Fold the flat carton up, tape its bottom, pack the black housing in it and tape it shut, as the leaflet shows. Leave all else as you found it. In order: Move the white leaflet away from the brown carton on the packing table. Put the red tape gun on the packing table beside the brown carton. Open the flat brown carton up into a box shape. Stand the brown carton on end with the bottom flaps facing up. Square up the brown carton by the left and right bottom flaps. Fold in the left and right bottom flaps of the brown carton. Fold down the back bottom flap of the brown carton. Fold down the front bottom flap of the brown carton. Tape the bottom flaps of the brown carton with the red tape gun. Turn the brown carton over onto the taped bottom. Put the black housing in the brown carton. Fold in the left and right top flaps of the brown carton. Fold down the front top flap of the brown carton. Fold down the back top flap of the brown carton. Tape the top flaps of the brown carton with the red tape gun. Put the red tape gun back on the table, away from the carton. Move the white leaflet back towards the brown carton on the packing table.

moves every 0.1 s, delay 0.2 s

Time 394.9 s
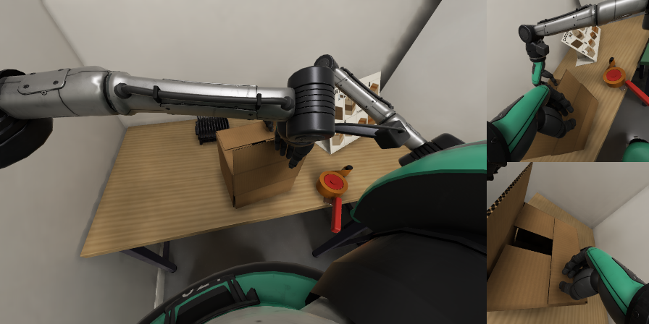C551 R535591366500600500400500505013t514533625i521561626m504561625r487561621l472563609e603560300 L534573315499600500469500405012t515466624i521440625m504439625r488439622l472438609e442519279

Rt500497501 L490502530
Rt501496501 L490507530
Rt502496501 L491513529r499496501
Rt503495501 L492516527r499495501e501506501
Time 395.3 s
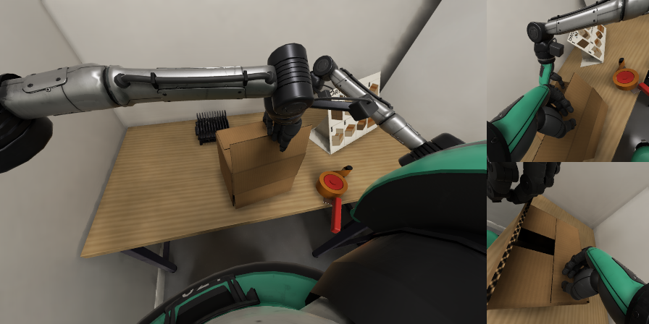C551 R535592366500600501400500504010t511535624i521560625m504560625r487561621l472563609e603561300 L531572327499600500469500405012t515466624i521440625m504439625r488443621l472438609e440522279

Rt504495502i500501501 L495513517r499494502e502503501
Rt505495502 Lr499493502e499503500
Rt506495502i500502501 Lr499493502
L501501502
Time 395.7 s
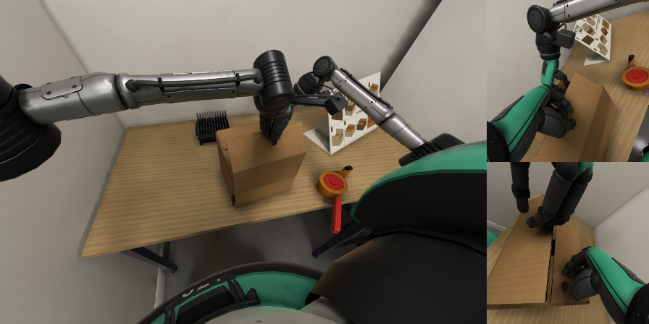C551 R535592366500600501400500504010t511534624i521559625m504560625r487561621l472563609e603561300 L528576335499600501469500405012t515466624i521439625m504439625r488442621l472438609e441524279

Rt507495502 L500503504r500494502
Rt508494502i500503501 L496508511r500493502
Rt509494502 L492515518500499500500e499513501
Ri500503501 L491520519r499492503e498522501
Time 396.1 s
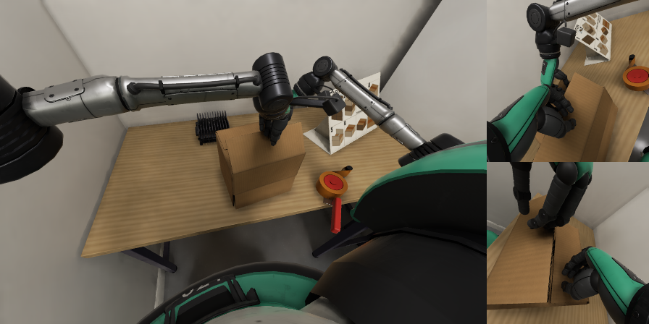C551 R535592366500600501400500504010t511535624i521559625m504560625r487561621l472563609e603561300 L528577335499600501469500405012t515466624i521439625m504439625r488441621l472438609e441525280

Rt510494502 L493522515e499522501
R501511500t510493501i500504500 L496522511e500522500
L499521508e503524500
Rt509493501 L500518505
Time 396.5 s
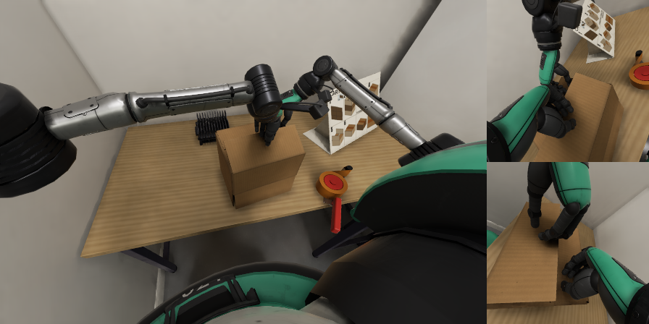C551 R535592366499600501400499504010t513534624i521559626m504560625r487561621l472563609e603561300 L525584341499600501470500405012t515466624i521439625m504439625r488439622l472438609e440533280

Ri500502501 L500517502
L499512501
Rt504496502 L499509501m500499501r499498500
Rt503496502 L499507501499500500500r500504499
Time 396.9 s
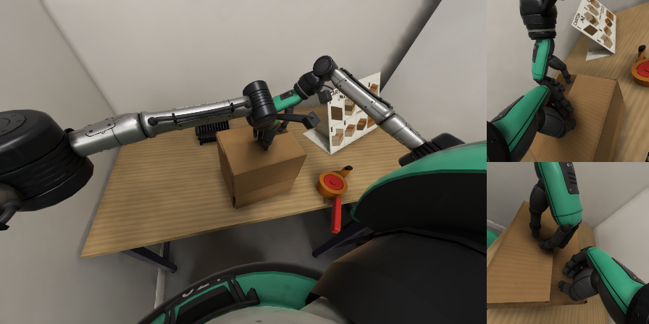C551 R535592366500600501400500504014t518532624i521561625m504560625r487561621l472563609e603561300 L524591342499600501470501405012t515466624i521440625m504440625r487434623l472438609e441538280

L498507501t500504500i500496500m500497500r501502498l500496500
Rt501497501 L492506502t500510500i500490500m500490500r501496499l500491500
Rt500497501i500501501 L486505503t499519500i500482500m500486500r501490499l499486500
Rt499497501i500501500 L482505504500501500500t498527500i500476499m500484500r500485500l500487500
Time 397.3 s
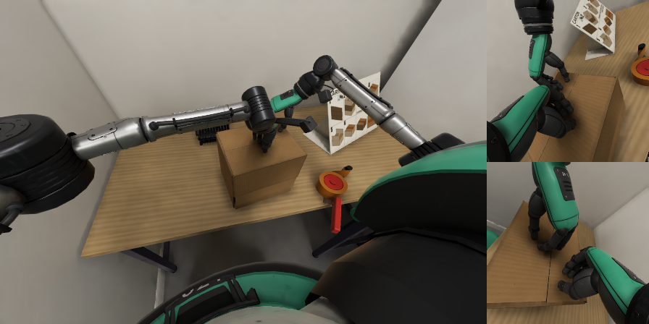C551 R535592366500600501400500504013t519532625i521561626m504560625r487561621l472563609e602561300 L524592342500600501470501405013t516466624i521438625m504438625r487436622l472435609e440539279

L481505504t498531499i499473498m500482500r500483500l500483500
Rt498497501i500501500 L482506504t497534497i499478498m500478499r500484500l501483498
L483506504499501501500t497529496i500493501m500486500r500488500
Rt497497500 L484504504i501502502m500492500
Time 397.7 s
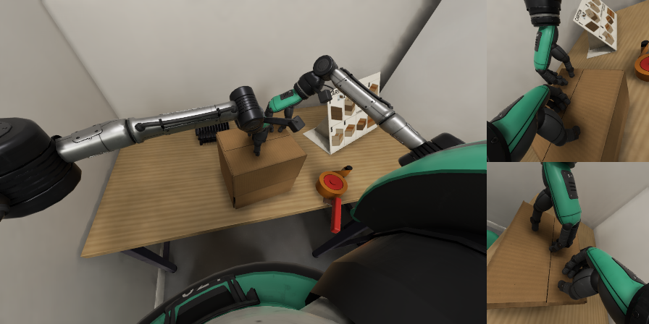C551 R535592366500600500400500504013t518532625i521562626m504560625r487561621l472563609e603561300 L517592343500600501469501405066t518493624i521409624m504416625r488417622l471414610e434540278

Rt497497500i500499500 L482504505t499500501i500513502m500504501
Rt496498500 L482506505500501500500t499472505i500521500m500512500
L482507505t499452503i499526498m500517499
L481507505t499453501e487499495
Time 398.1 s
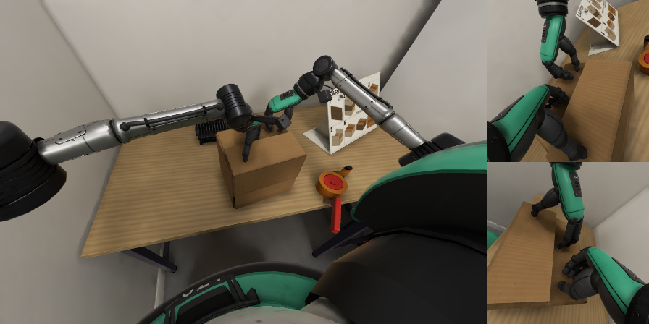C551 R535592366500600500400500504013t517532624i521561625m504560625r487561621l472563609e602561300 L511592345500600500468500405090t519515621i521412626m505407625r488408622l473408608e429540277

Rt498498501 L482507505500501500500t501458495i500507500m499505500
L488508505t496512499i501477501m499489501r500501500l500499500
Rt502497501 Lt494530499i501475501m500486501r500500499l500498499
Lt494540499i501475500
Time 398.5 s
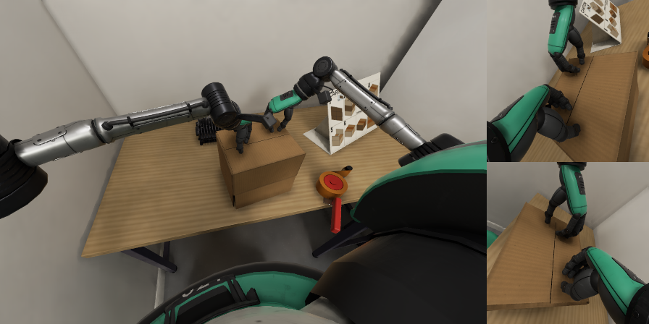C551 R535592366499600501400499504011t512534624i521560625m504560625r487561621l472563609e603561300 L504593346500600500467500406026t519468623i520432625m504421624r488408622l473408608e425539275

Rt502497501 Lt495534496i500490499m500496500r500499500
Lt496525496i500499500
Rt502497501
Lt499503499l500501501
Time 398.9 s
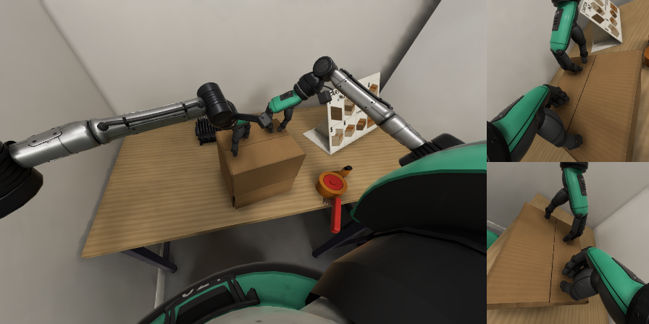C551 R535592366500600501400500504011t514534624i521560625m504560625r487561621l472563609e603561300 L503593346500600501466501406086t514508622i521406625m504408625r487408621l473406607e424539275

Rt502497501 Lt500497500
R500506502t502492501i500505500m500504500r500504500l500504500 Lt501493501m499500501l499500500
R501491502t503485501i500512500m500510500r500510500l500509500 Lt501489502l500499500
R501473502t503477501i500520500m500514500r500511500l500512500 Lt502488502m499501502
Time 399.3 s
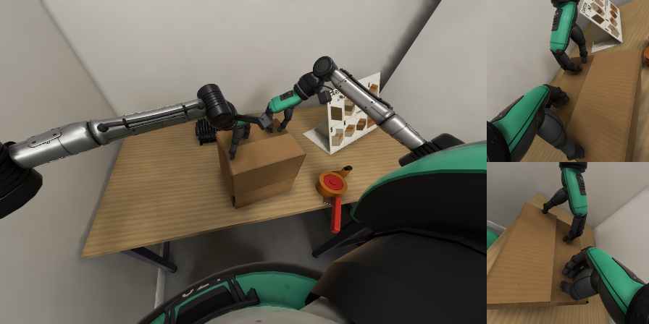C551 R535592366500600500400500504012t514533624i521560625m504561625r487562621l472564609e603561300 L503593346500600501466501406091t513514621i521408625m504408624r487407622l472407608e424539275

R501460502t501481500i500518500m500516500r501512500l500513500
R504464495499499500500t499486499i500515500m500517500r500514501l500518500 Lt501494501
R515480479498497501500t499488499i500514500m500517500r500517501l500517498 Lt501495501
R523494468496496501500t499490500i500511500m500513500r500517500l501511497
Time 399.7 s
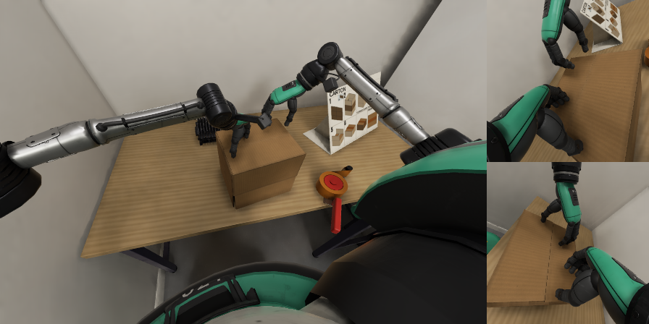C551 R535581365500600500400500504053t516511625i521581625m504578625r488575622l472578610e603557302 L503592346500600501466501406082t514504622i521408625m504408625r487407622l472406607e424539274

R521502472496497501500l500506498 Lt501496500
R515503481497498501500e521480482 Lt501496500
R511504486498498501500m500501500l499505498e518476485 Lt501496500
R510504487e516472486
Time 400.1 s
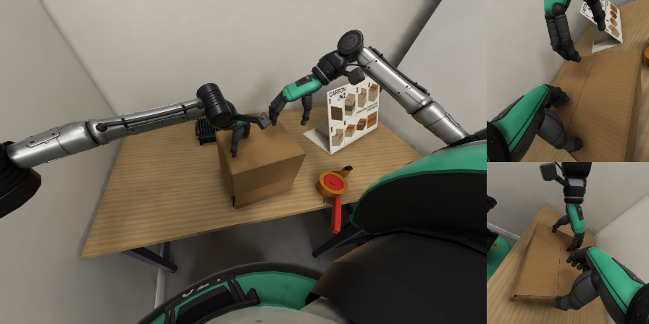C551 R543578355498600496400498499079t515500625i521594625m504593625r488594622l473592608e613550293 L503593346500600502466501406079t514502623i521408625m504408626r487407622l472406607e424539274

R510504486498499500500e513478486 Lt501496500
R510505485498498500500e509491487
R513509479497497501500e505523482 Lt501496500m500501500
R519514473496496501500e501545476 Lt501496501
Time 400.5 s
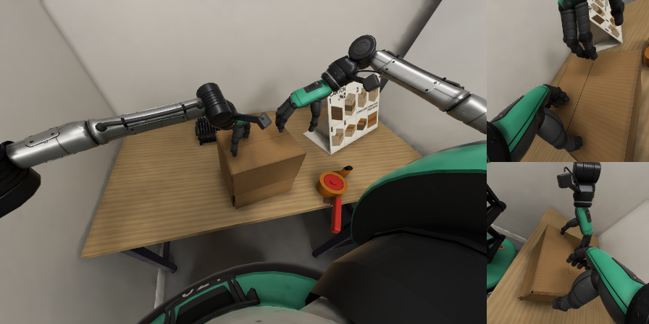C551 R547579348498600494400498497079t515499625i521594625m504594626r488594622l473594607e619542287 L503592346500600502466501406077t515499623i521408625m504408626r487407622l472406607e424539274

R525519468496496501500e499549468 Lt501496501
R526523465496496501500e498542464
R526526463495496501500e498534461 Lt501495501
R527530463495495501500
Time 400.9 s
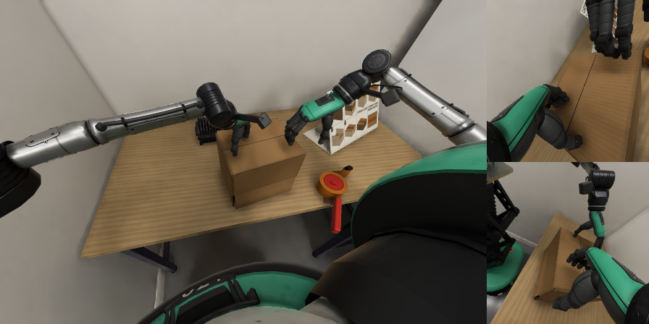C551 R557586334496599490400495492079t515499625i521594625m504594626r488594622l473594607e619560274 L503592346500600501466501406076t515499624i521408625m504408625r487407622l472406607e424539274

R527532464495495500500
R526535464495496500500
R524537464496496501500e498507459
R523540465496495501500e499502461 Lm499501501
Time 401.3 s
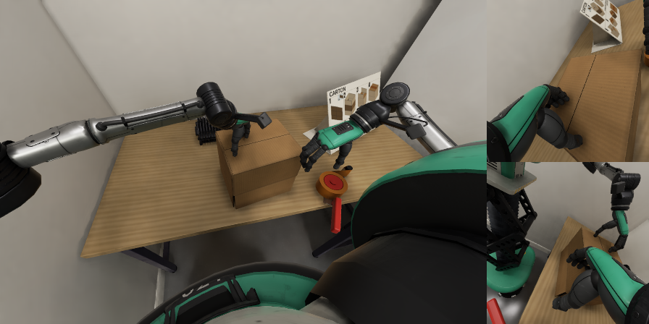C551 R567597320496599485401494487079t515499625i521594625m504594626r488594622l473594607e618571256 L503592346500600501466501406075t515498624i521408625m504408625r487407622l472406607e424539274

R523542466496495501500e497502466
R522543468496496501500e494503470 Lt501494500
R521543470496497500500
R520543472496496500500 Lt501495501
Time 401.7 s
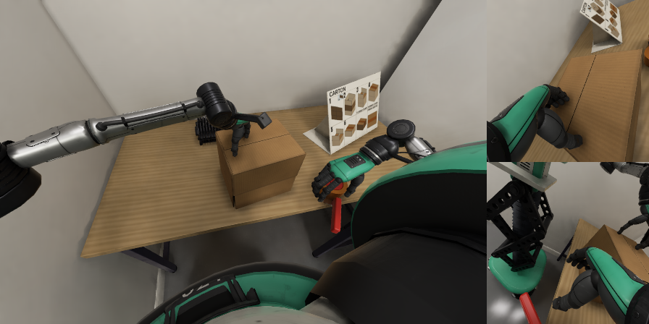C551 R578616304494598479402490481079t515499625i521594625m504594626r488594622l473594607e616572241 L503592346500600501466501406075t515498624i521408625m504408625r487407622l472406607e424539274

R516537477 Lt501495501
R509520488499498500500 Lm500501501
R502506497
hold
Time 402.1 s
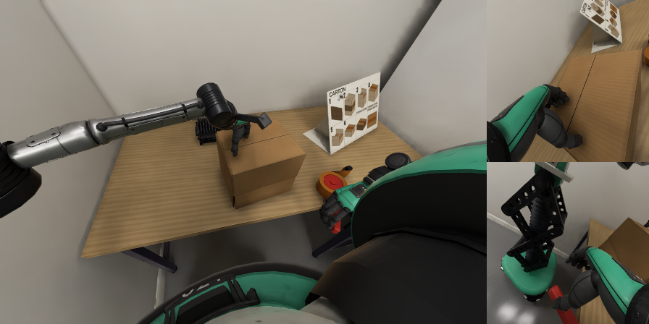C551 R584630294495597475403489478079t515499625i521594625m504594626r488594622l473594607e615572235 L503592346500600501466501406075t515497624i521408625m504408625r487407622l472406607e424539274

hold
Lt500496501
R500501501
R500511502
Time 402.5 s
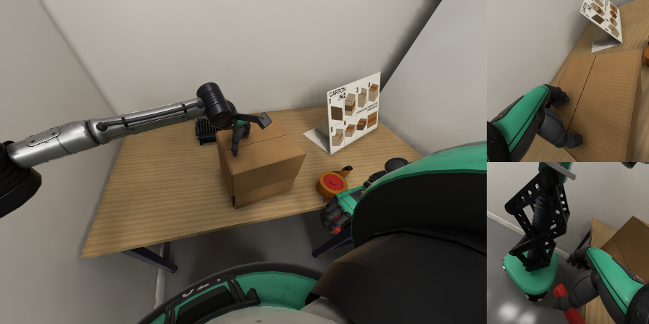C551 R585630294495597475403489477079t515499625i521594625m504594626r488594622l473594607e615572235 L503592346500600501466501406074t515498625i521408625m504408625r487407622l472406607e424539274

R501524503 L499508500t500496500m499500501
R501531503
R501533502499500500500
R501533502 Lt500496500
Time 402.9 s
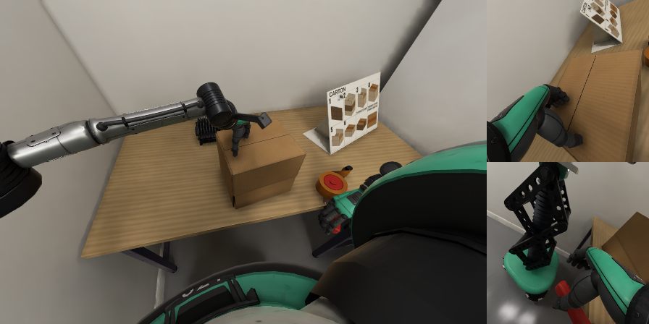C551 R585638295495597475403489477079t515499625i521594625m504594626r488594622l473594607e614574237 L503592346500600501466501406075t515498625i521408625m504409625r487407622l472406607e424539274

R501533504
R501532504
R501531503
R500521502 Lm499499500
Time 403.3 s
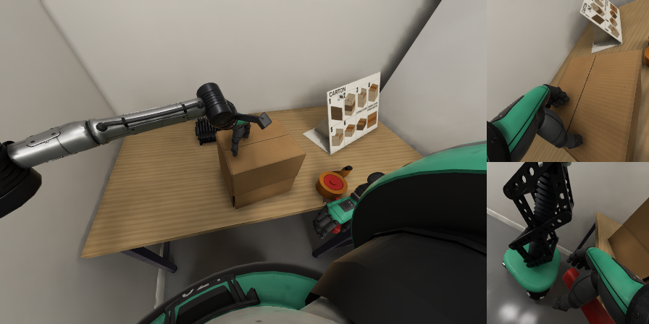C551 R585652295495596474403489477079t515499625i521594625m504594626r488594622l473594607e612578242 L503592346500600501466501406075t515498624i521408625m504409626r487407622l472406607e424539274

R500509501 Lt500497500
hold
hold
hold
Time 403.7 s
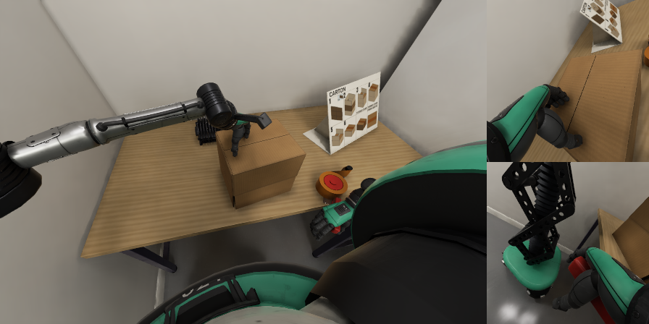C551 R586658296495596474403489477079t515499625i521594625m504594626r488594622l473594607e610580243 L503593346500600501466501406075t515498624i521408625m504409625r487407622l472406607e424539274

Rt510506501i500506499m500502500
Rt539527497i501519495m500515500r499507499l499503499 Lm500499501
Rt555554482i504535483m500534495r498521495l497506497
Rt543573463i505537478m500543487r497533489l492519488
Rt503576454m500540478r496538480l489525481 Lt499497501
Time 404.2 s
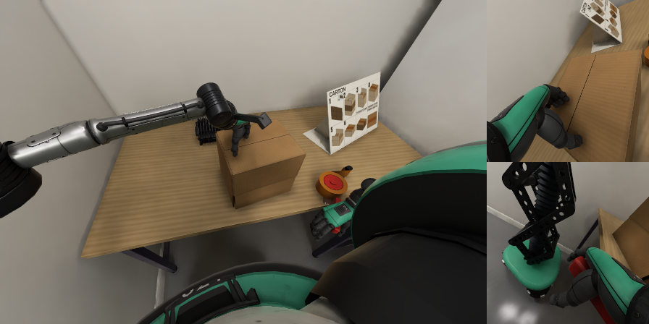C551 R586658296495597474403489477076t543515625i522608622m504605626r487599621l472595607e610580243 L503593346500600501466501406075t515498624i521408625m504408625r487407622l472406607e424539274

Rt486552464r497527482l491522481
Ri501505494m501507494r498509492l495509491
Rt494505497i500490507m501494505r500499500
Rt497495508i497446518m500460522r501480514l499499500
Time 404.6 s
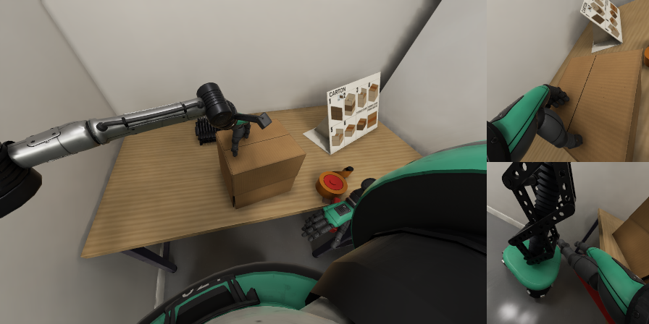C551 R586657296495597474403489477032t566598575i526639602m504651605r483642601l462618591e610580243 L503592346500600501466501406075t515498625i521408625m504408625r487407622l472406607e424539274

Rt494482518i495410494m500410507r504430515l504466514 Lt499498500m499499501
Rt484473523i495421455m501402460r507403478l513429498
Rt477472520i494461450m501438440r506426444l516427464
Rt480483510i499493470m501483458r503472446l504459452 Lt499498500
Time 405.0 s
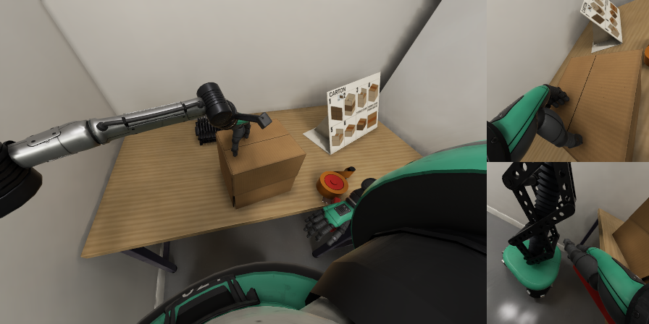C551 R586657296495597475403489477000t557589588i525561608m504576623r486588620l466595605e610580243 L503592346500600501466501406074t515497625i521408625m504408625r487407622l472406607e424539274

Rt489492502m500499487l506492469 Lt499498500
Rt495499498i500502484m500501489r500502485l503501491 Lm500498501
Rt498498501i500503483m500501488r500503484l500502495
R500499501t498497501i500503481m500502487r500503483l500502495
